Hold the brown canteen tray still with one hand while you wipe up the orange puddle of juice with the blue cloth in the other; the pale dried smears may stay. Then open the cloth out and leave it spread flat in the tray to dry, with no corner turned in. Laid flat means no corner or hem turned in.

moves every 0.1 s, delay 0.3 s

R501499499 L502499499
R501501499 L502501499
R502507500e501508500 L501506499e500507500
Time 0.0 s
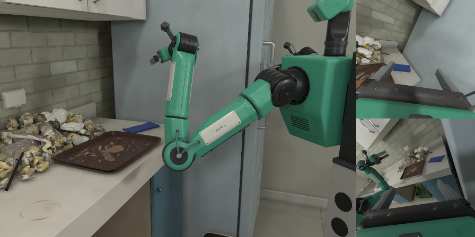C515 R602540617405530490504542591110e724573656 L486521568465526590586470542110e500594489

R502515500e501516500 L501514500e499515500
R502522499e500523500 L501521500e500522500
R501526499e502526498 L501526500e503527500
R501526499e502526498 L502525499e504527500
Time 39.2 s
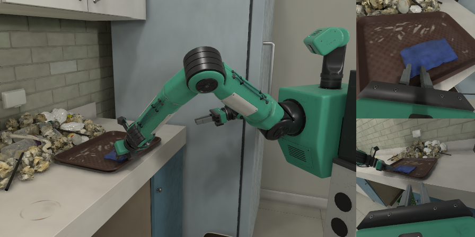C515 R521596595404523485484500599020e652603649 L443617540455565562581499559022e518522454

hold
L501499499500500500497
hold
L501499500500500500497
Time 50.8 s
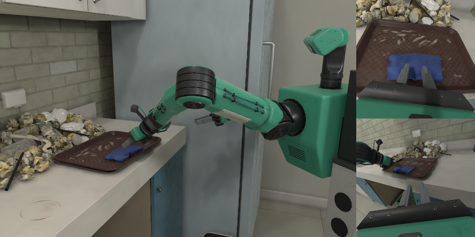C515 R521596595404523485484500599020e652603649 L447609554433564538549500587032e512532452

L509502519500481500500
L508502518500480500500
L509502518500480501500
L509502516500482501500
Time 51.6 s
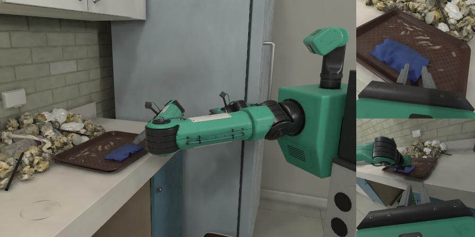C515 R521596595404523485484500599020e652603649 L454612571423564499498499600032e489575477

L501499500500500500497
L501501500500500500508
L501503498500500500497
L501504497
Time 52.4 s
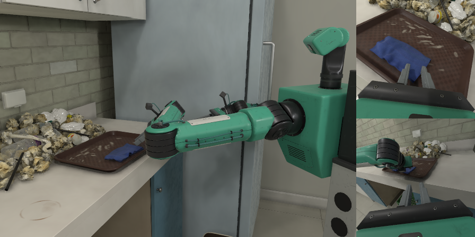C515 R521596595404523485484500599020e652603649 L454613570423564497495499600026e488578479

L501504498
L501505499
L501505499
L501505500500500500497
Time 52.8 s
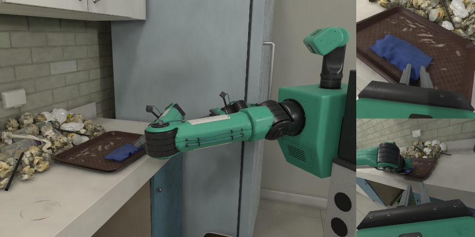C515 R521596595404523485484500599020e652603649 L454616570423564497495499600023e488578479

L501498500500500500496
hold
L501499499
hold
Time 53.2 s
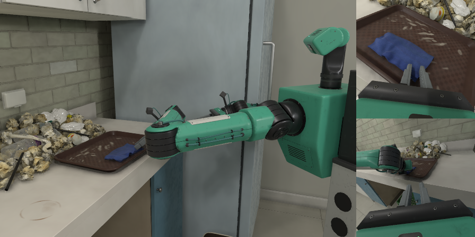C515 R521596595404523485484500599020e652603649 L454617569423563497495499600019e488578478

hold
L501499500500500500503
L501499500500500500497
L501499500500500500497
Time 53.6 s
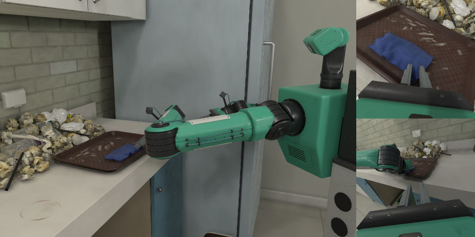C515 R521596595404523485484500599020e652603649 L454617569423564497495499600019e488578478

L501499499500500500497
L501499499500500500497
L501499499500500500497
L501499500500500500497
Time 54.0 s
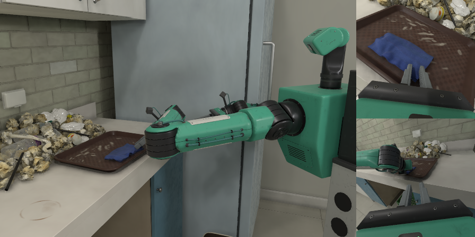C515 R521596595404523485484500599020e652603649 L454617569423564497495499600013e488578479

L501499500500500500497
L502499500500500500497
L502499499500500500497
hold
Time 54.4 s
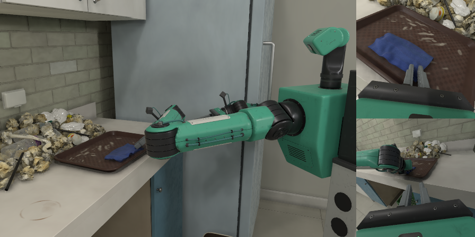C515 R521596595404523485484500599020e652603649 L454617570423564497495500600013e488578479

hold
L501499500500500500509
L501499500500500500497
L501499500500500500497
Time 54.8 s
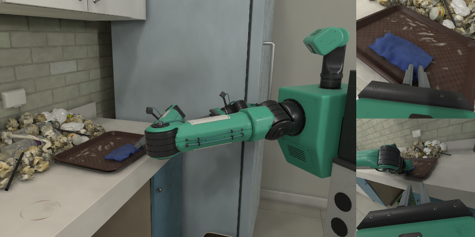C515 R521596595404523485484500599020e652603649 L454617569423564497495500600010e488578479

L501499499500500500497
L501499499500500500497
hold
hold
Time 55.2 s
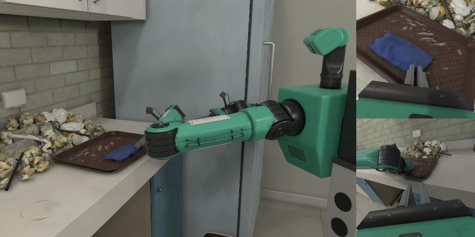C515 R521596595404523485484500599020e652603649 L454617570423564497495500600008e488579479

hold
hold
L498487501500503496500
L494475503500507493500
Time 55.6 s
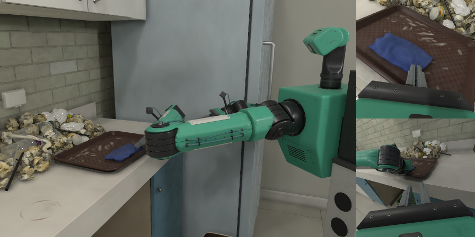C515 R521596595404523485484500599020e652603649 L454617569423564497495500600004e488578479

L488470505500509491500
L484473508500509490500
L480477510499508490500
L477481511499507491500
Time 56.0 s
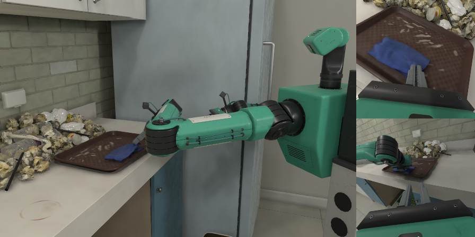C515 R521596595404523485484500599020e652603649 L452611570427569501502500600004e489576477

L475486511499507490496
L474490511499507489500
L474497512499508490500
L474503512498508491509
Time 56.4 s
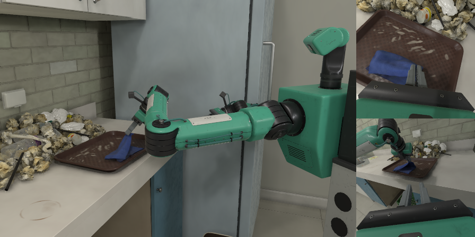C515 R521596595404523485484500599020e652603649 L443603575439579507513501599003e488576479

L475509511498507492500
L476514511498507492509
L478518510498508492500
L480520509497509492500
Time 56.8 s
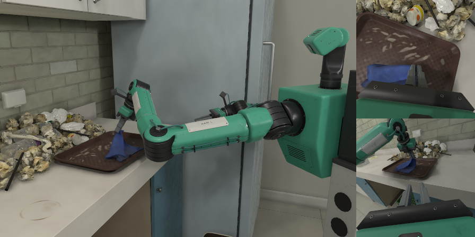C515 R521596595404523485484500599020e652603649 L430604580454588511525500597004e486585491

L485524509498508494500
L490525508498507496500
L496516504499504498500
L499504501
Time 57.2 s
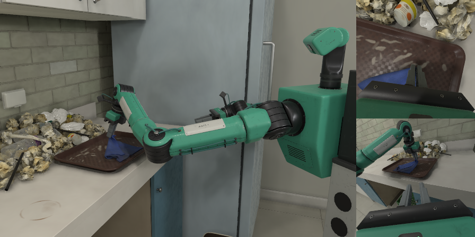C515 R521596595404523485484500599020e652603649 L422611584466593513535500594004e485589499

hold
hold
L501499500500500500524
L501500501
